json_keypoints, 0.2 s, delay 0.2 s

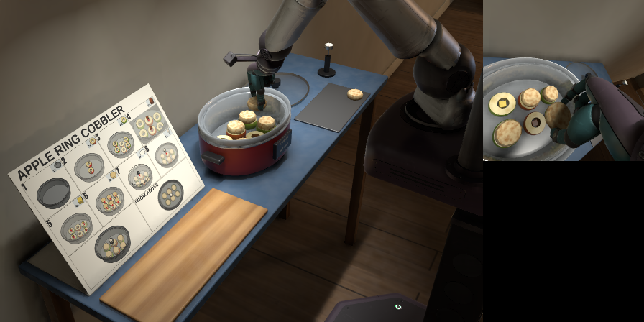R 520 -16 172, 0 0 -100, 75 -67 0, 30, tips 13 15 124, 16 74 125, 6 45 63, -10 43 56, -22 41 51. Base. Camera -172 1027 890, 47 -66 -59, -82 -57 -2
{"arm": {"points": [519.9, -15.8, 291.8, 500.9, 0.2, 171.7, 538.1, -33.0, 171.8], "thumb": [13.4, 14.6, 124.4], "index": [15.6, 74.3, 125.4], "middle": [6.3, 44.6, 62.7], "ring": [-9.9, 43.1, 56.0], "little": [-21.7, 41.4, 51.1]}, "base": [0.0, 0.0, 0.000]}

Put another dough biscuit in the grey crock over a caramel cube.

{"arm": {"points": [521.8, -10.6, 225.3, 508.5, 0.8, 105.3, 534.4, -22.3, 105.3], "thumb": [15.4, 23.6, 123.4], "index": [16.5, 64.8, 123.8], "middle": [6.3, 44.6, 62.6], "ring": [-10.0, 43.3, 55.6], "little": [-21.0, 40.5, 52.0]}}
